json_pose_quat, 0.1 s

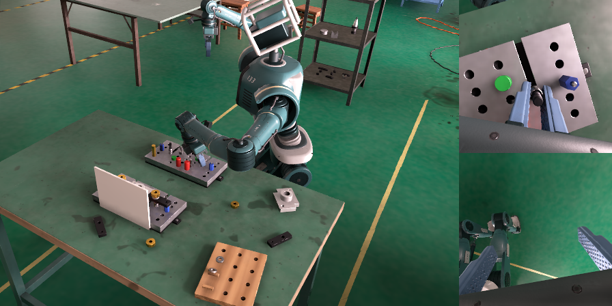R 269 -419 266, 0 0 -100, 0 -100 0, 110. L 316 224 49, -29 -13 -95, -41 91 0, 15. Base. Camera 375 1558 1003, -10 -82 -56, -99 9 5
{"right": {"position": [0.269, -0.419, 0.266], "rotation": [0.000, 1.000, 0.000, 0.000], "gripper": 0.110}, "left": {"position": [0.316, 0.224, 0.049], "rotation": [0.160, 0.207, -0.965, 0.034], "gripper": 0.015}, "base": [0.000, 0.000, 0.000]}

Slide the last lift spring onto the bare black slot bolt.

{"left": {"gripper": 0.029}}
